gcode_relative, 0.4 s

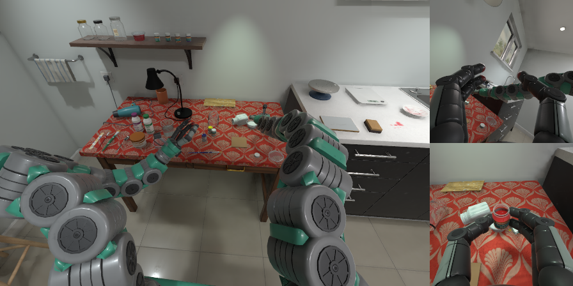R 958 -143 130, 91 7 -40, 7 -100 0, 21, tips 0 -20 145, 12 18 146, -12 19 147. L 599 161 304, 61 -61 50, -79 -49 37, 55, tips 0 37 145, 12 -36 147, -12 -36 147. Camera 33 9 738, 74 8 -67, 11 -99 0

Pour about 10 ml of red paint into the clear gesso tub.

T1 G91 G1 X0.0 Y0.0 Z0.0 A0.0 B0.0 C0.0 S6.5
